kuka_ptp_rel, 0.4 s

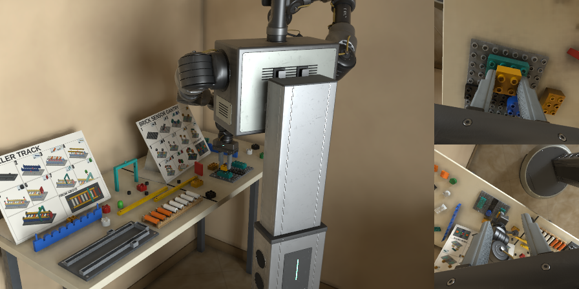R joints 137 33 -105 134 -70 36 115, 370 -202 511, 0 0 -100, -98 22 0, 41. L joints 68 -11 -107 54 -67 -10 100, 490 -38 59, 0 0 -100, 84 55 0, 30. Torso joints 903. Base. Camera -1147 714 855, 86 -37 -36, -39 -92 2

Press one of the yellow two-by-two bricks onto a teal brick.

R: PTP_REL {A1 0.02, A2 0.20, A3 -0.04, A4 0.07, A5 -0.04, A6 -0.01, A7 -0.14}
L: PTP_REL {A1 -0.12, A2 -0.38, A3 -0.12, A4 -0.71, A5 0.09, A6 0.16, A7 -0.26}
L: GRIP(0.9)
